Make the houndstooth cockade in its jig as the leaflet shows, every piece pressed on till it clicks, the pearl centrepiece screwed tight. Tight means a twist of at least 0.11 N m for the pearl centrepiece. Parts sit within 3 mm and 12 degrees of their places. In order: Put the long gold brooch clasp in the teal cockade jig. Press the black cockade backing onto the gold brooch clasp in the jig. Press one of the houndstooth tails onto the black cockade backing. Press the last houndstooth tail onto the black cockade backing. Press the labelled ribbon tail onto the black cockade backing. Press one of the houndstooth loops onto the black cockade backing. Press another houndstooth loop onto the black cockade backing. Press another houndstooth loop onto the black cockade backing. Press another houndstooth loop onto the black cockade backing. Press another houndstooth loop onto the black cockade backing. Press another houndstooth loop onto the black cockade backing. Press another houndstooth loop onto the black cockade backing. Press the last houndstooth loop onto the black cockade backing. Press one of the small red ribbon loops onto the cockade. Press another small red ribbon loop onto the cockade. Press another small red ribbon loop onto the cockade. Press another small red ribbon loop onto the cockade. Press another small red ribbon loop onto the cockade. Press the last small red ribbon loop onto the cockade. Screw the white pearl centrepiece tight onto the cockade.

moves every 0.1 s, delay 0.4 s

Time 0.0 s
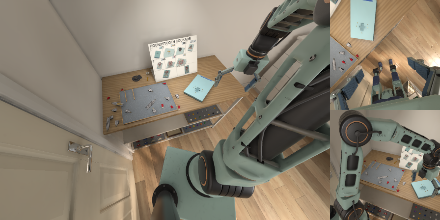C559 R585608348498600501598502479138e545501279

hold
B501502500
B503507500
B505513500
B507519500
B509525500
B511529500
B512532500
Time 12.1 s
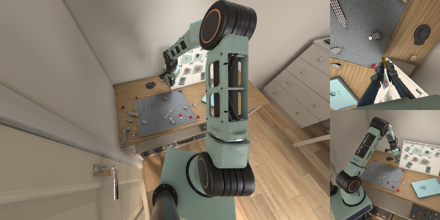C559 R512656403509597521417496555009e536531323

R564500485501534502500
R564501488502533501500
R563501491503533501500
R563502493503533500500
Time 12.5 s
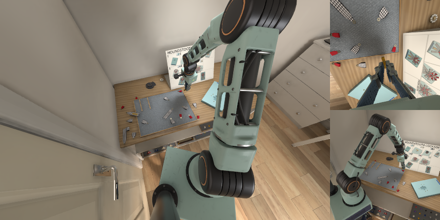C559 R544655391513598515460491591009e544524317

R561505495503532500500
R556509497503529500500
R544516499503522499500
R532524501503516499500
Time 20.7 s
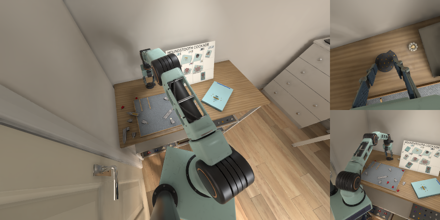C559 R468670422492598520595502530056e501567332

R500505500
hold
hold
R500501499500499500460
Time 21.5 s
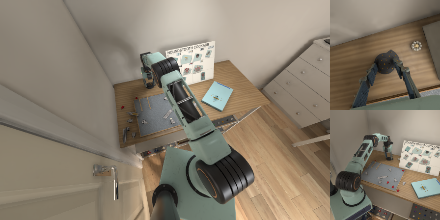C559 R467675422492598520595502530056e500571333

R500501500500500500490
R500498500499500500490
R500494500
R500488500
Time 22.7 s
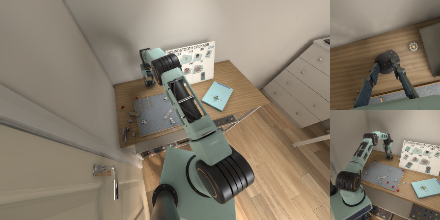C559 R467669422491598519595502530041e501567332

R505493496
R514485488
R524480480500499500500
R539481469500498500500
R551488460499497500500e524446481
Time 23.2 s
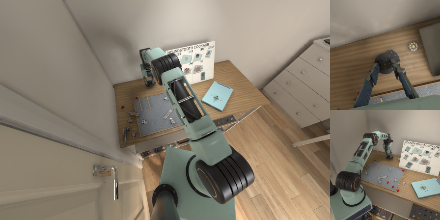C559 R468669422491598520595502530041e501566332

R559494456499496500500
R562498458498496499500
R565501461498497499500
R565501466498497500500
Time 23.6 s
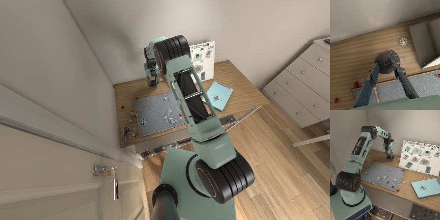C559 R478662413491597521595502532041e506548327

R563501471499496500500
R562501475499496499500
R561501478499497499500
R561501482499497500500
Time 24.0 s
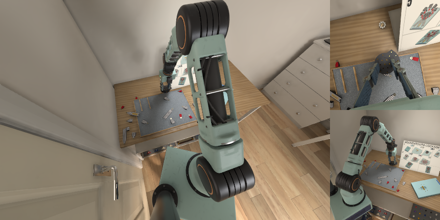C559 R501660397490597520593502537041e522529319

R562502486499497500500
R561501490499497500500
R562500493500496500500
R562499496500496500500
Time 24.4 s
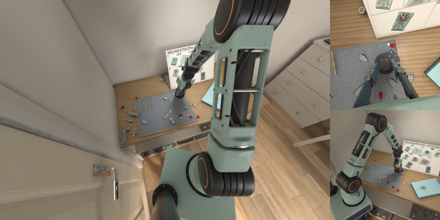C559 R532660384489598519591502542041e541522315

R560499499500497500500
R560499503500497500500
R559501507500497500500
R557503511500497499500
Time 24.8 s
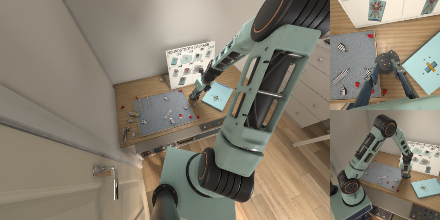C559 R560660379488598518588502547041e560522312

R547507511501498499500
R535511510501499499500
R521514506501499499500
R509514503
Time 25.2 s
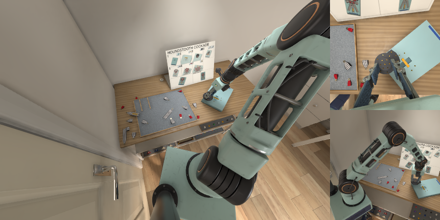C559 R583660380486598517586503551041e576528310

R503510501
R501505500
hold
hold
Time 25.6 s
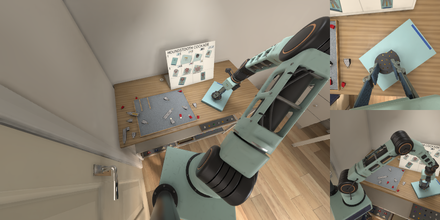C559 R602665384486598517584503554041e585537311

hold
R500500499
hold
R501502500
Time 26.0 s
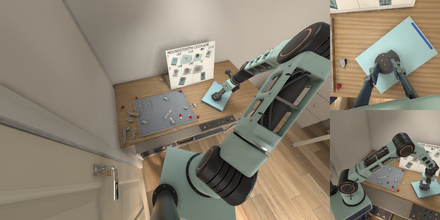C559 R603667385487598517584502554041e586538312

R501503500
R500505499
R500507499
R500507499
R500507500
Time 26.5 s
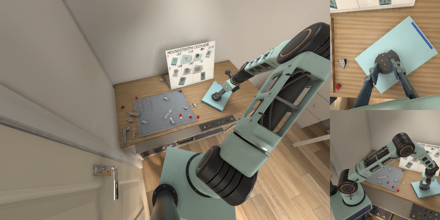C559 R603668385487598517584502554041e586539312

R500507499
R500508499
R500508499499500500500
hold
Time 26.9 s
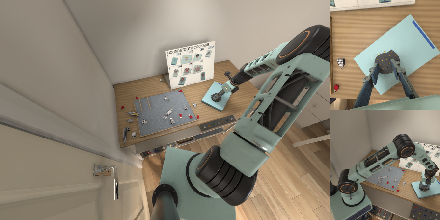C559 R604670385487598518584502554041e587540313

R500505499
R500503499
hold
R500502499
hold
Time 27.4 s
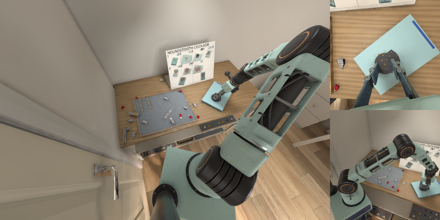C559 R604670385486597518584502554041e587540313

hold
R501502499500500500515
R500502499500500500510
hold
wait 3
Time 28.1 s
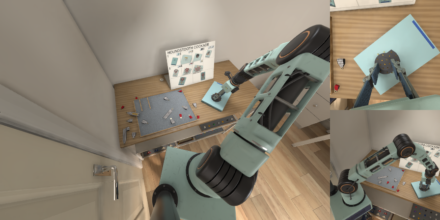C559 R604670384486598517584502554043e587540313

R500497500
R500492500500500500497
R498484499500499500500
R494479498500497500490
R484481495500491498500e486482495
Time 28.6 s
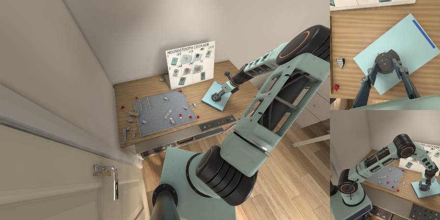C559 R603670384486598517584502554051e587540313

R471486491500483496500
R456493487500475494500
R446498484500469493500
R439500481499465493500
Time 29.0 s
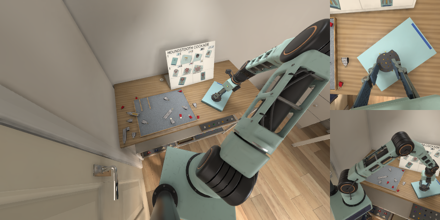C559 R603665384486598517584502555046e585536310

R436500479499463493500
R435500478499462494503
R437500479498463495503
R436500479498463495496
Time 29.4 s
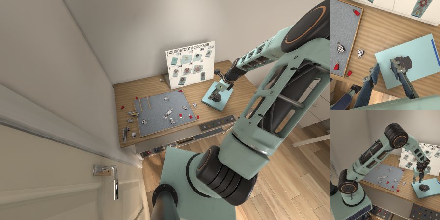C559 R584660378489599513558495581041e576527309

R434500480498463495500
R435500480497464496500
R437501479497464497500
R441503479497465497500
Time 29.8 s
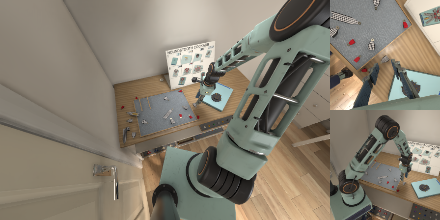C559 R559660370493599508511493599044e563520308

R447506481497468498500
R461514487498477499500
R474520493498485500500
R486520497499492500500
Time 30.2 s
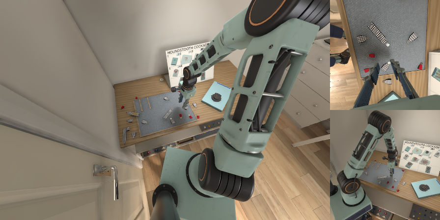C559 R530660360498600502455497589040e550518310

R496515499
R500507499
R500502500
hold
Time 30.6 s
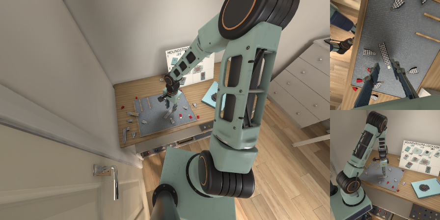C559 R509665353501600498422502563040e540523316

hold
hold
R501501500
R500504500
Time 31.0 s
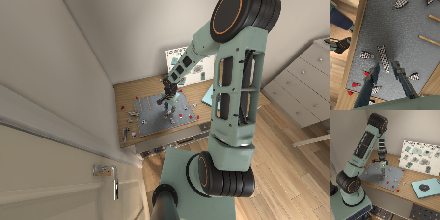C559 R507670352502600498420502560040e539525318

R500509500
R500512501
R500512501
R500510500
R500506500
R500502500
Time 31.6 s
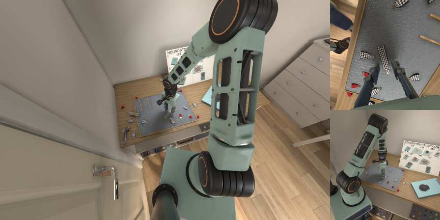C559 R507672352502600498420502560040e538526319

hold
R500501500500500500490
R500501500500500500490
R500501500500500500490
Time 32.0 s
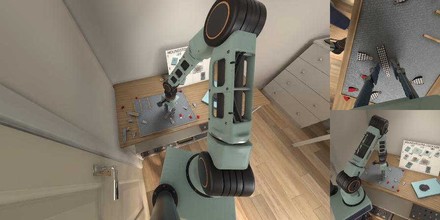C559 R507676352502600498420503560040e537529322

R500501500500500500468
hold
hold
hold
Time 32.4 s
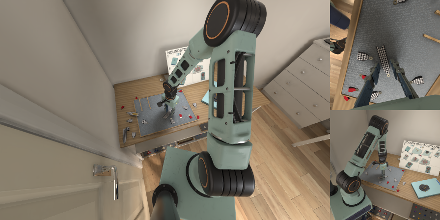C559 R507676352501600498420502560032e537529322

hold
R500500500
R500496500
R500491500
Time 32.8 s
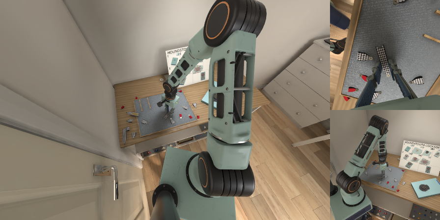C559 R507676352501600498420502560026e537529322

R500486501
R500485501
R500490500
R500497499
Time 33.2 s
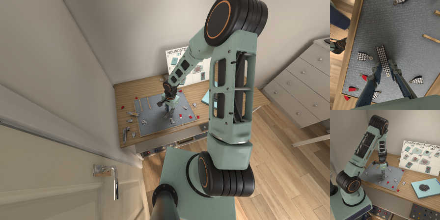C559 R507676352501600498420502560025e537528321

hold
hold
R501496501500501500500
R504492503500504500500
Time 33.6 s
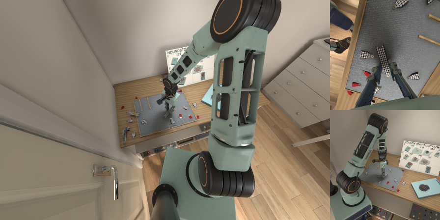C559 R507670353502600498420502560025e539525318

R513484507500510500500
R524479513500518500500
R538481521500530500500
R549488527500539500500
R554495529500543500500
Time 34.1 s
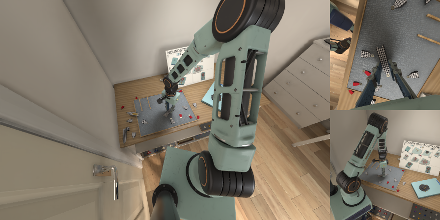C559 R508668353502600498421503562025e540524317

R557498530500545500500
R560499532501547499500
R561500532501547499500e509511509
R560500532501547499500
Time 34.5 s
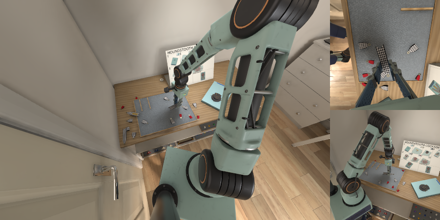C559 R524661362500600498454502589025e547521313

R560501532501547499500
R562501533502547500500
R561501534502546500500
R559500533501546499500
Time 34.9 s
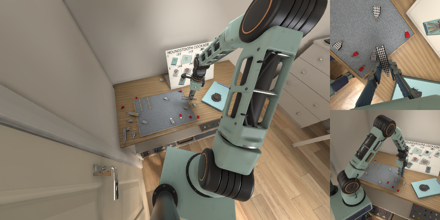C559 R550660376499600498523502597025e554525316

R557500532501546499500
R555503531502544500500
R547508527502537500500
R535515520502528499500
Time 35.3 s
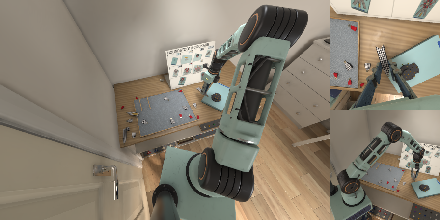C559 R577660391497600500582502557025e561535323

R523520514502518499500
R511518507501509499500
R504514502
R501508500
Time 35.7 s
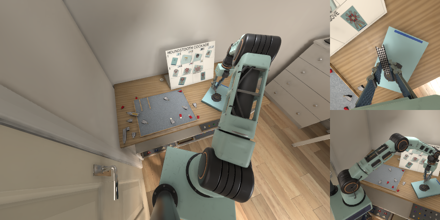C559 R601662403498600502600502495025e568552331

hold
hold
hold
hold
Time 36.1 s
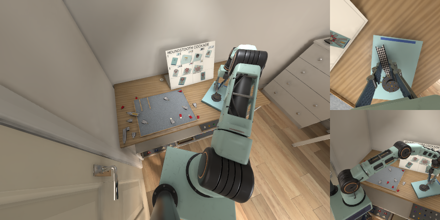C559 R608669407499600503597501477025e570563334

hold
R499501500
R499502500
R500504500
R500506500
R500506500
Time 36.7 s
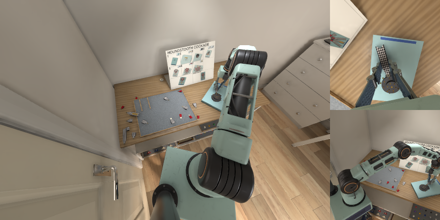C559 R608670407499600503597501478025e571563334

R500505500
hold
hold
hold
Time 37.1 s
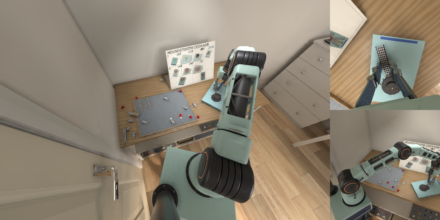C559 R608672407499600503598501478025e571564334

R500500500
R500497500
R500496500
hold
hold
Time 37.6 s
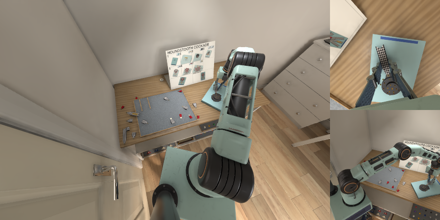C559 R608672407499600503598501478025e571565334

hold
R500501500
R500502499
R500502499
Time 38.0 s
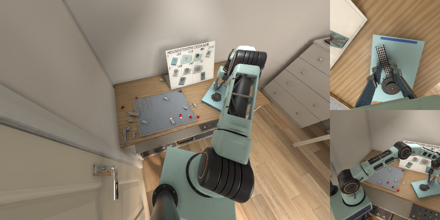C559 R608671407500600504597501478025e571563334

R500501500500500500514
R500501500500500500507
hold
hold
hold
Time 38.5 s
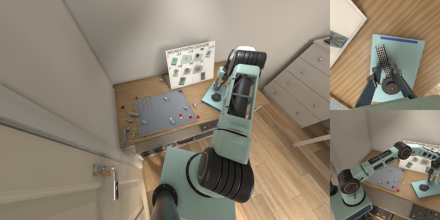C559 R608672407499600503597501478025e571564334

hold
R500497500
R500492500500500500505
R498484499
R494477497500500500505
R483476492499499500500
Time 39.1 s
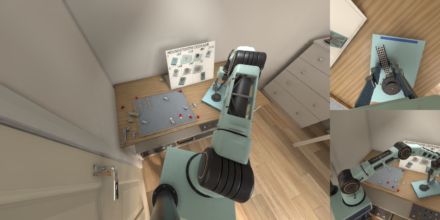C559 R608672407499600503597501478032e571564334

R472482485498498500500
R458489478498498500500
R448495472497497500500
R443499470496496500500
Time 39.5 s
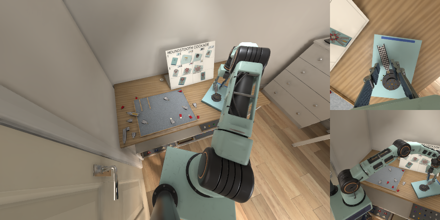C559 R607665406500600504597501478040e569558333

R441502469496496500500
R441502467496496500500
R440500466496496500500
R441498467496497501500
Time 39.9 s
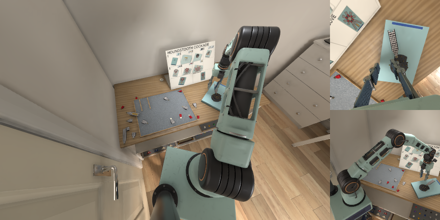C559 R590660397500600501598500481040e559543329

R441498468495497501500
R442499469495496500500
R441500469496496500500
R441500469496496501500
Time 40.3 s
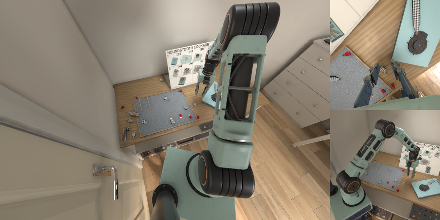C559 R567661384500600497599499487040e545531323

R440500469496496501500
R439499468496496501500
R440499467496496501500
R441499467496497501500
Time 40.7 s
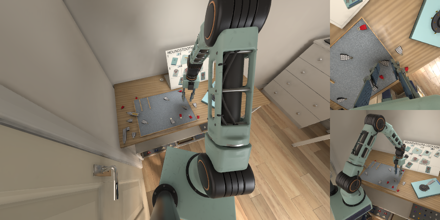C559 R538660368501600491600498493040e532524317

R440500468496497501500
R439501468496496500500
R440501468496496501500
R439501468496496501500
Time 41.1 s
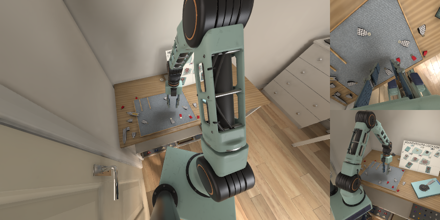C559 R511660354501599486600499499040e520521311

R440500469496497501500e470508490
R439501468496497501500
R441501470497496502500
R441501470497496502500
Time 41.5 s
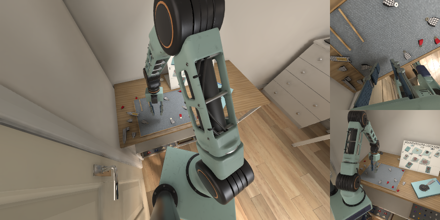C559 R488660342502598481600499504040e508522306

R444501471497497501500
R452507474497497501500
R462514479497498502500
R475520486
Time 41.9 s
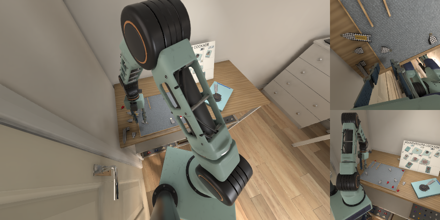C559 R458660326502597475599500510040e495526302

R487522493500499501500
R495517497
R499510499500500501500
hold
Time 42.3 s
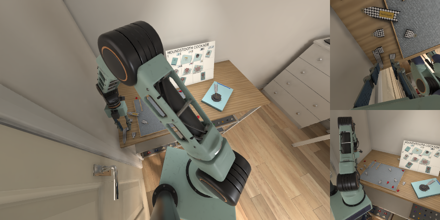C559 R437663314503596471599502515040e484534300

hold
R500500500
hold
hold
